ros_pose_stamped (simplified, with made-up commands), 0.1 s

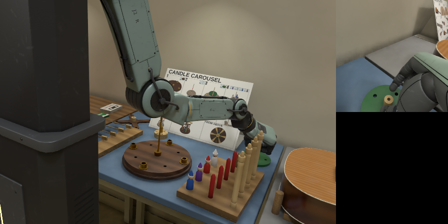R 652 -268 50, 43 14 -89, 39 -92 5, 20, tips 20 29 148, 20 83 150, 8 52 89, -14 48 79. Base. Camera -398 -414 527, 84 44 -34, 48 -87 7
pose: {position: {x: 0.6521, y: -0.2683, z: 0.0504}, orientation: {x: -0.951, y: -0.200, z: -0.234, w: 0.023}}
gripper: {position: 0.0198}
thumb: {thumb_x: 0.0197, thumb_y: 0.0286, thumb_z: 0.1485}
index: {index_x: 0.0200, index_y: 0.0828, index_z: 0.1496}
middle: {middle_x: 0.0075, middle_y: 0.0521, middle_z: 0.0894}
ring: {ring_x: -0.0136, ring_y: 0.0484, ring_z: 0.0795}
base: {forward: 0.0000, left: 0.0000, turn_left: 0.000}

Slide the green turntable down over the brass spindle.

pose: {position: {x: 0.6511, y: -0.2682, z: 0.0382}, orientation: {x: -0.951, y: -0.204, z: -0.233, w: 0.025}}
thumb: {thumb_x: 0.0198, thumb_y: 0.0284, thumb_z: 0.1480}
index: {index_x: 0.0196, index_y: 0.0832, index_z: 0.1497}
middle: {middle_x: 0.0074, middle_y: 0.0525, middle_z: 0.0901}
